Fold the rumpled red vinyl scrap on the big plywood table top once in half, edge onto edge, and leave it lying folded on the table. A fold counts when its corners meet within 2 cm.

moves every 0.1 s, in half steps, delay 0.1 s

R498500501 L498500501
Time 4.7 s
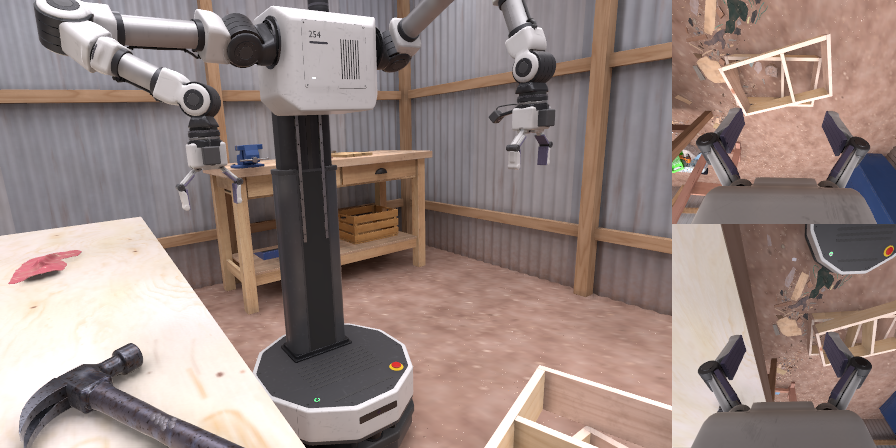C512 R433534464500600500586500551096e367439472 L612525487500600500586500551096e593401518

R498494501e500494500 L498494501
R496482501e474538542 L496480499e498480499
R496468501e475518538 L493462498e498464499
R495458504e496470507 L494452500e498456501
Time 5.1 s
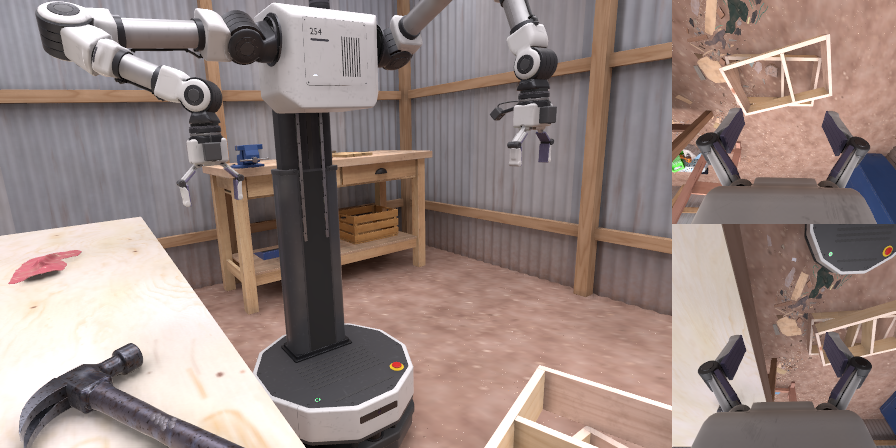C512 R434531464500600500586500551096e365441475 L613522487500600500586500551096e593399518

R494458502e500456500 L498456501e502458501
R498466499e496472507 L501470502e504468499
R498482499e503470495 L501486502
R498496499e525442462 L500496500
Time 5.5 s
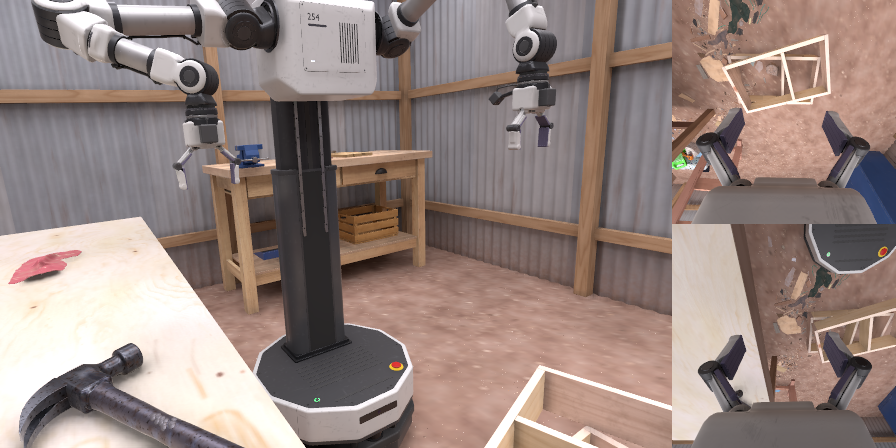C512 R433523464500600500586500551096e364435477 L612514487500600500586500551096e593390518

Re522456467
hold
hold
R487506499503492503500
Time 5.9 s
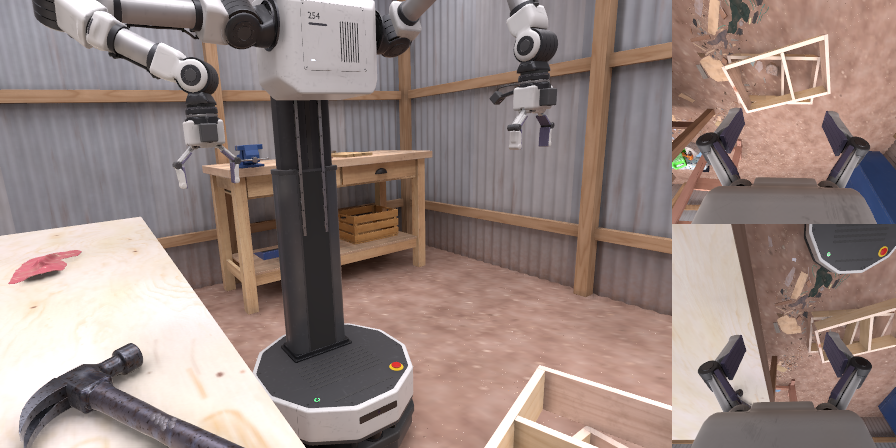C512 R433523464500600500586500551096e367427472 L612514487500600500586500551096e593390518

R477514498506484507500
R468522498509478510500
R460526499512474513500
R454528498513470515500 L498498501
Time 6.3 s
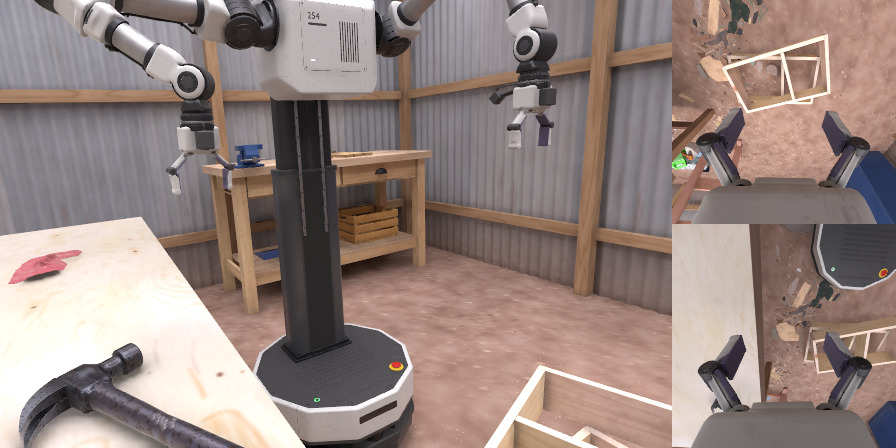C512 R428526464493600505578502562096e372421467 L612514487500600500586500551096e593390518

R455528496511470518500
R454528498513470517500
R456526498513470515500
R455526496513470515500
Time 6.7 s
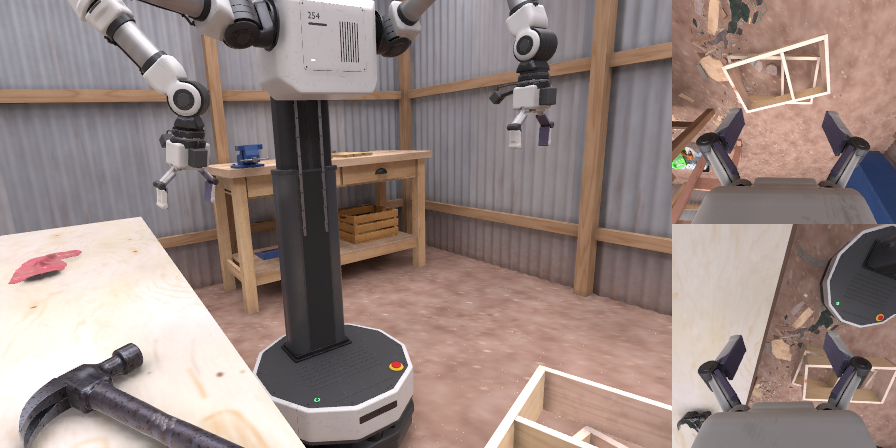C512 R419533463480597511562504579096e384415455 L612514487500600500586500551096e593390518

R454528498513470517500
R454528498511470518500
R453526496511470516500
R448524500511470516500
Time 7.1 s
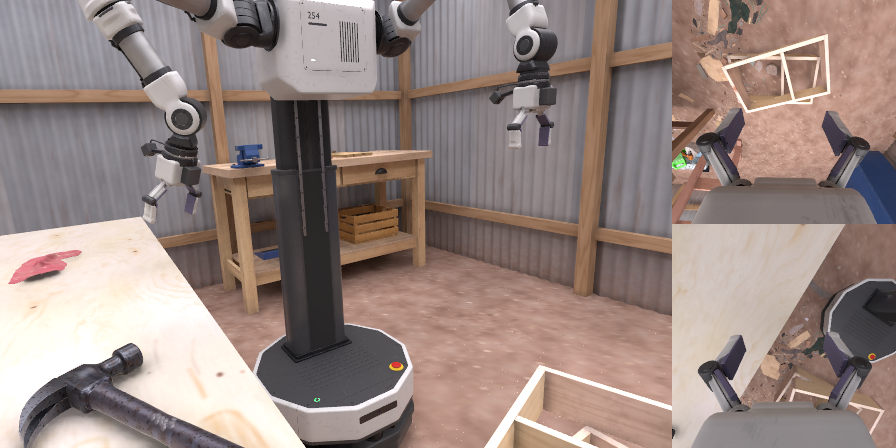C512 R409539463465593513541503591096e396417447 L612514487500600500586500551096e593390518

R437524505509470518500
R420522510505472519500
R407516515503472520500
R398512522501476518500
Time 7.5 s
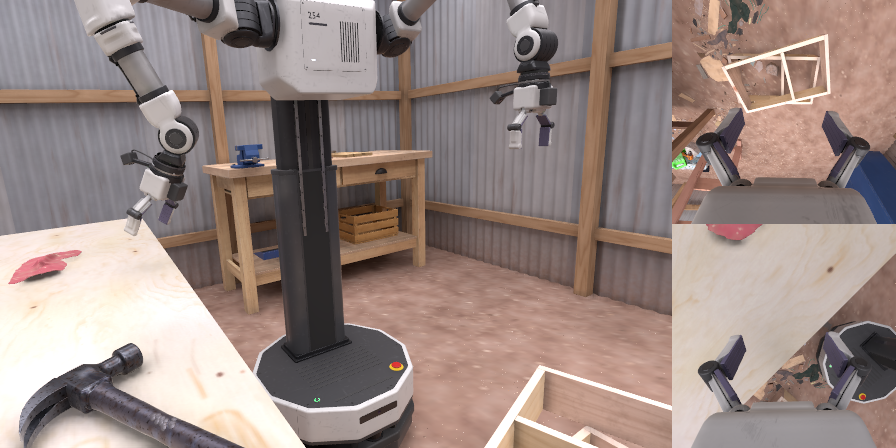C512 R394544464451586509520501598096e398423446 L612514487500600500586500551096e593390518

R397510524498478517460
R395508525497478518460
R396508523497478519460
R397508524497478519460
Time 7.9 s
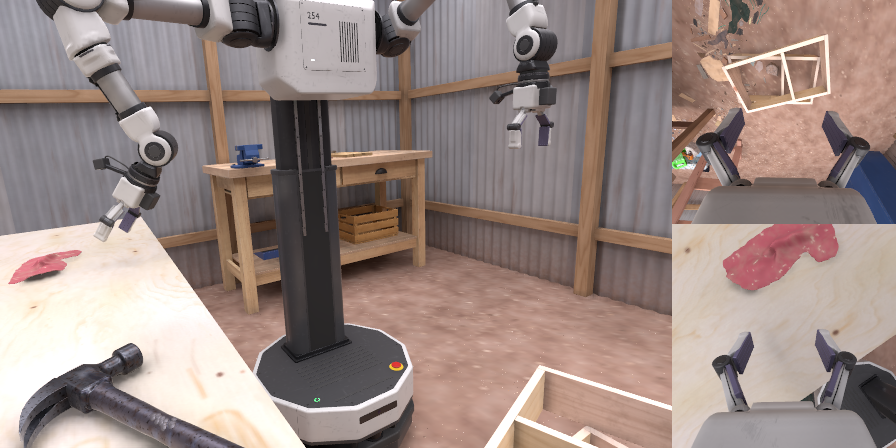C512 R372546469439580500503502600067e381429457 L612513487500600500586500551096e593390518

R398506522497478519460
R397508524497478518466
R396508523497478518500
R396508523497480519500
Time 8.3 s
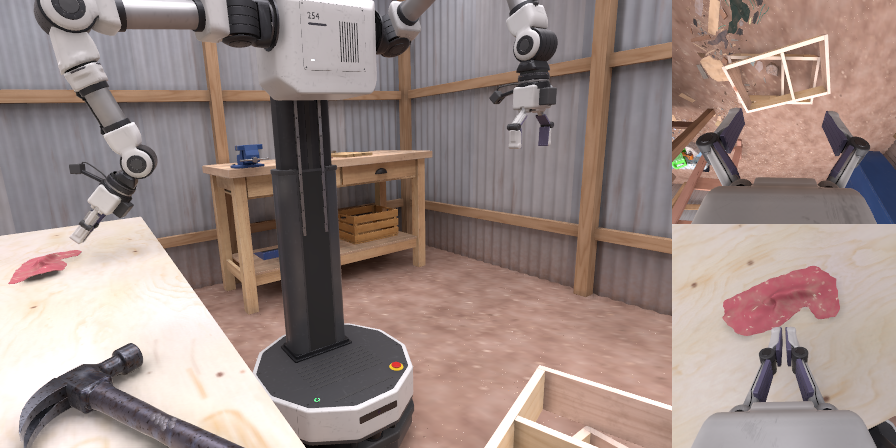C512 R350548474430571488486503599003e371434468 L612513487500600500586500551096e593390518

R398508522499480519500
R408508519500482516500
R418506519500484515500
R438506515499488511500
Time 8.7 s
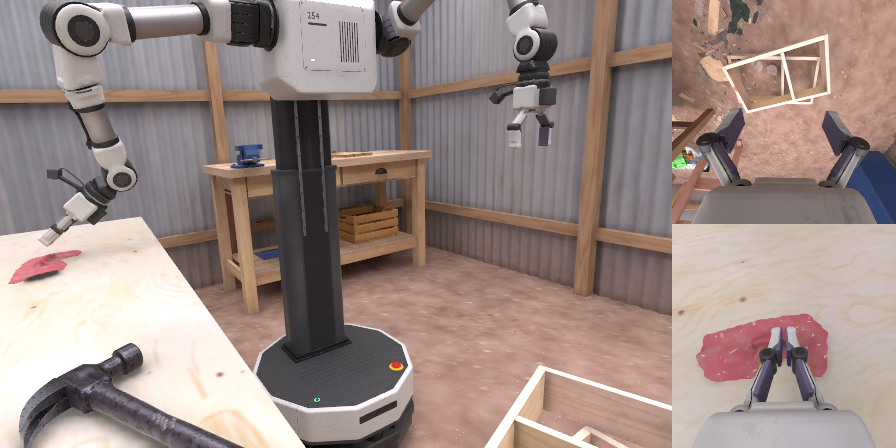C512 R329549478425561476470501595004e377443462 L612513487500600500586500551096e593390518

R454506513500490508500
R475504507
hold
hold
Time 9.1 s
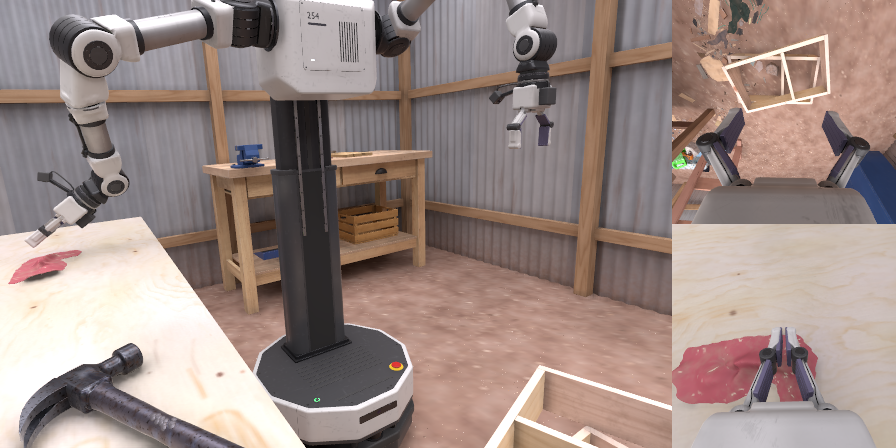C512 R321550480424558471464499593004e382452461 L612513487500600500586500551096e593390518

hold
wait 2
R496502499
hold
R496502499
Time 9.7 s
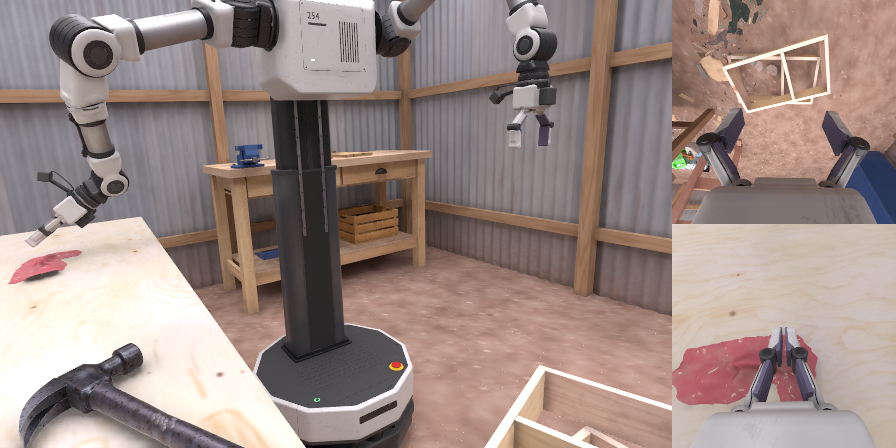C512 R321550480423558471465499594004e382452461 L612513487500600500586500551096e593390518

hold
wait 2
R498504499498498501500
R497508497498496501500
R498512494500494500500
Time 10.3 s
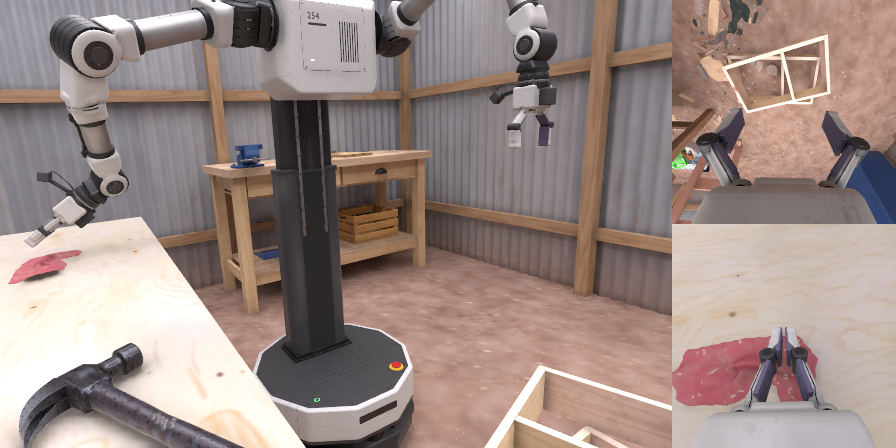C512 R320550480423557471464500593004e382452461 L612513487500600500586500551096e593390518

R498514494500494500500
R497514497499494498500
R497514497
R497512497
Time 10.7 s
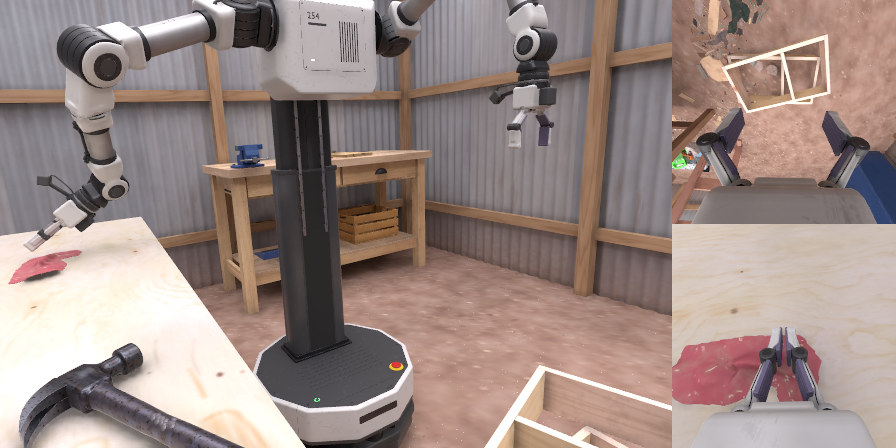C512 R320553479425557467460500592004e385457460 L612513487500600500586500551096e593390518

R499512496
R498512494
R496512495
R497514497
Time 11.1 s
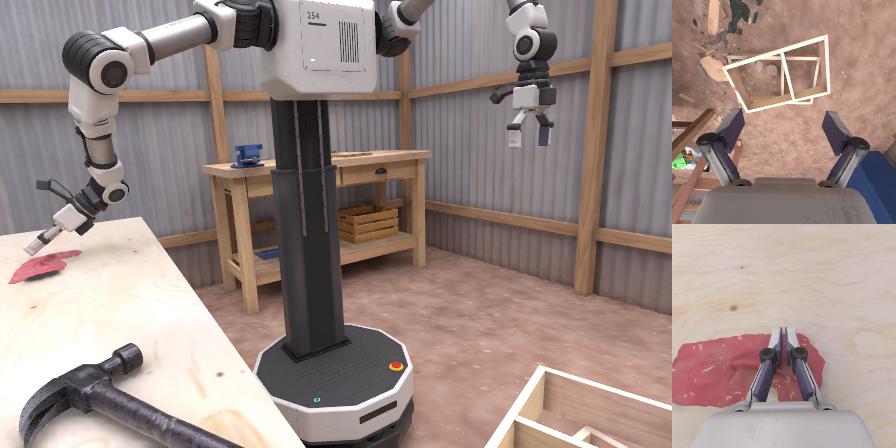C512 R320555479425558467459500591004e387460460 L612513487500600500586500551096e593390518

R497514497
R497512497
R499512498
R499512498
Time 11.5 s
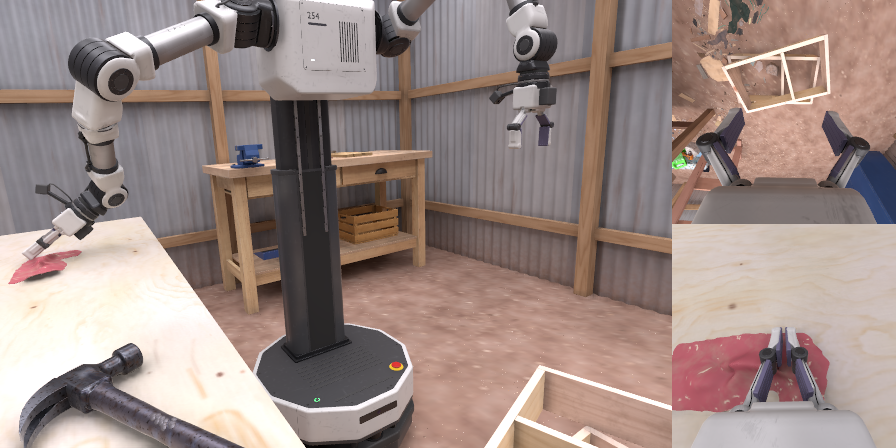C512 R320557478425558467459500591004e390463460 L612513487500600500586500551096e593390518

R498510499
R498510499
R498512501
R498502499
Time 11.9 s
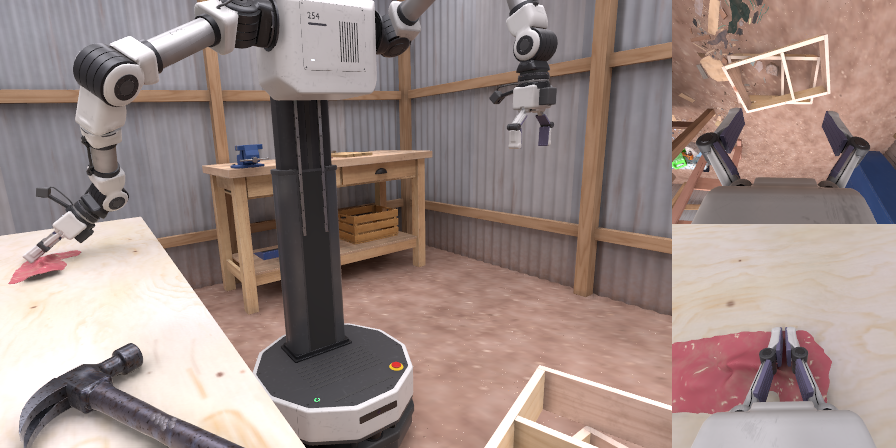C512 R320559478425557467459500591004e391466460 L612513487500600500586500551096e593390518

R498502499
hold
hold
hold
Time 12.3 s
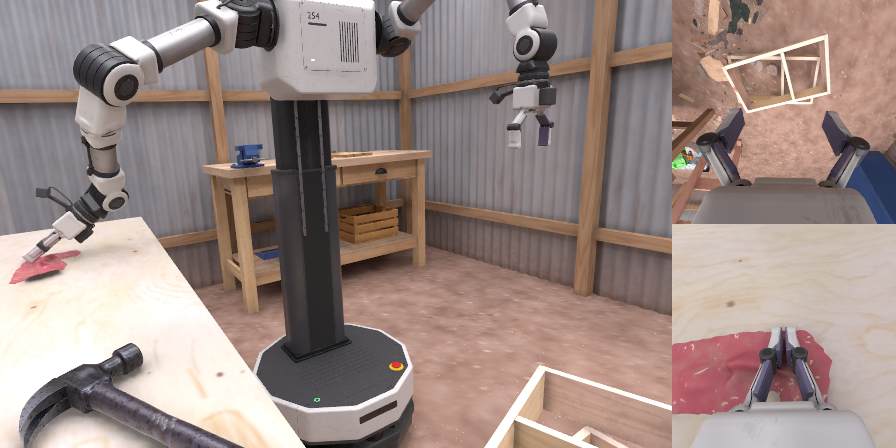C512 R320559478425557467459500591004e391466460 L612513487500600500586500551096e593390518

hold
R502502499
R517504495500496500500
R539504489500490500500
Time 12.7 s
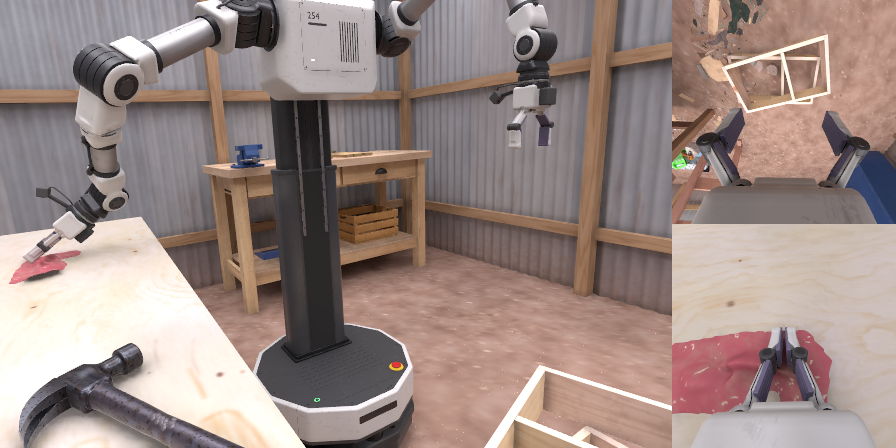C512 R320559478425557467459500591004e391466460 L612513487500600500586500551096e593390518

R562504483500484500500
R575504479500478500500
R580504476499478498500
R582504475499478498500
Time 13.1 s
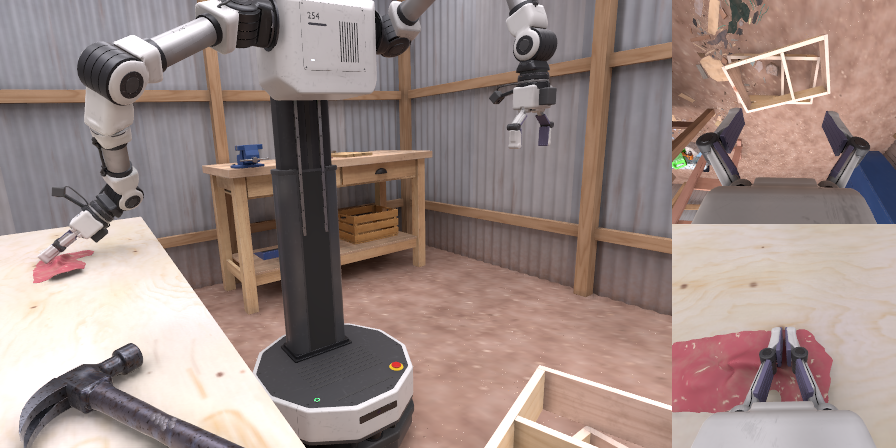C512 R332559475429557459450500586004e395466457 L612513487500600500586500551096e593390518

R584504475500476500500
R583504477500476500500
R585506476499476498500
R585506476499476498500
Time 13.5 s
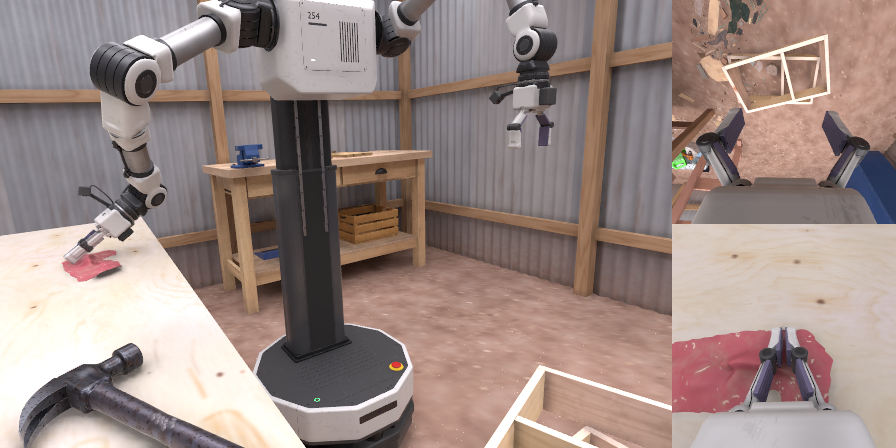C512 R351559470436557448437500577004e404467453 L612513487500600500586500551096e593390518

R584504475499476498500
R584504475499476498500
R583504477499476498500
R583504477500476500500
